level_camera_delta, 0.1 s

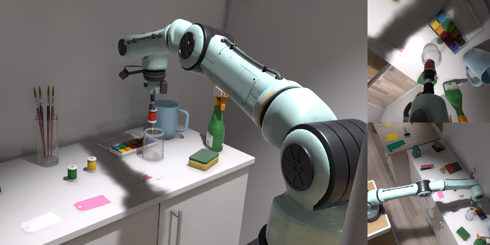R -66 454 1305, 0 100 0, -24 0 97, 0. Camera 627, 3 35 94, 100 -7 0

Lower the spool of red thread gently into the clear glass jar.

R506509507500500500500
